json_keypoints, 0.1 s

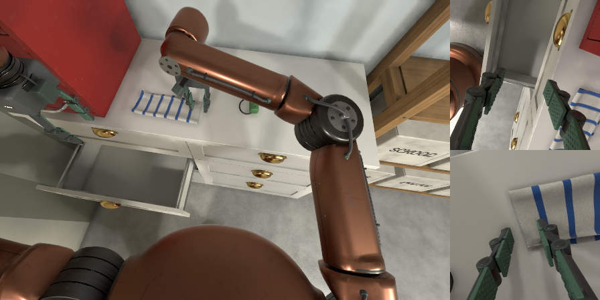R 664 165 32, 0 5 -100, -1 100 5, 38. L 473 433 140, 0 0 -100, 100 -2 0, 60. Camera 283 10 586, 38 6 -92, 16 -99 0
{"right": {"points": [664.2, 159.2, 152.2, 664.4, 135.9, 31.0, 663.7, 193.4, 33.7]}, "left": {"points": [473.6, 432.9, 260.3, 513.4, 432.0, 140.2, 433.3, 433.3, 140.4]}}

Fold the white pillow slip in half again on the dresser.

{"right": {"points": [663.8, 157.5, 136.9, 664.4, 135.1, 15.5, 662.9, 192.6, 18.5]}, "left": {"points": [473.6, 432.8, 260.4, 513.4, 431.9, 140.3, 433.3, 433.3, 140.5]}}
